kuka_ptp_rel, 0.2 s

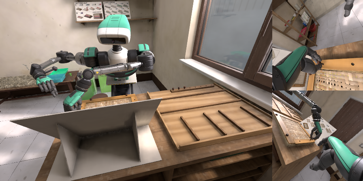R joints 106 122 -87 121 149 -49 -67, 425 -383 113, 35 33 -88, 64 60 48, 50, tips 15 2 124, 15 91 125, 6 44 74, -9 40 66, -21 40 59. L joints 116 -3 -93 69 85 -54 20, 571 -222 69, 3 0 -100, -56 83 -2, 5, tips 16 -36 124, 24 -55 126, 7 -57 125, -10 -43 56, -22 -42 51. Torso joints 107. Base. Camera 1098 70 476, -87 5 -49, 8 100 -4

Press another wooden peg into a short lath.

R: PTP_REL {A1 0.04, A2 0.10, A3 -0.02, A4 0.05, A5 0.03, A6 -0.04, A7 -0.04}
R: GRIP(50.1)
L: PTP_REL {A1 -0.18, A2 0.02, A3 0.00, A4 0.18, A5 -0.34, A6 0.04, A7 0.23}
L: GRIP(0.0)
